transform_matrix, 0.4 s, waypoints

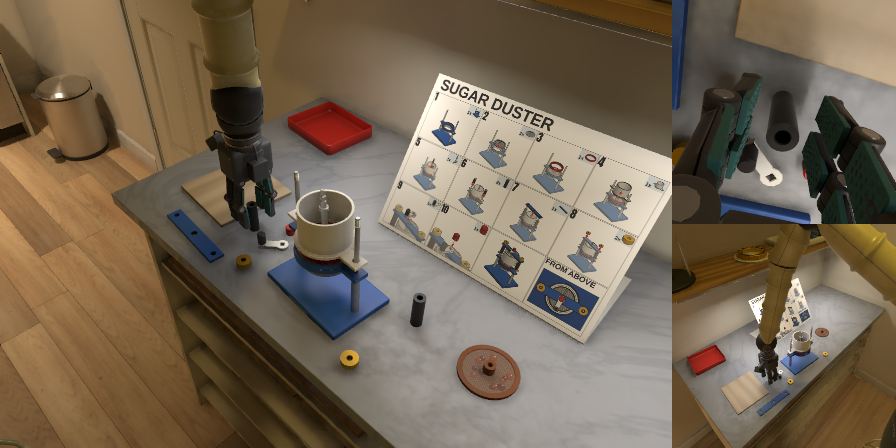R 635 -245 48, 0 0 -100, 86 -51 0, 44. Base. Camera -46 -654 680, 72 25 -65, 33 -94 0
matrix: 0.514 0.858 0.001 0.635 0.858 -0.514 -0.001 -0.245 0.000 0.001 -1.000 0.048; gripper: 0.044
base: 0.000 0.000 0.000

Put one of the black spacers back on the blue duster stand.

matrix: 0.515 0.857 0.002 0.635 0.857 -0.515 -0.001 -0.245 0.000 0.002 -1.000 0.050
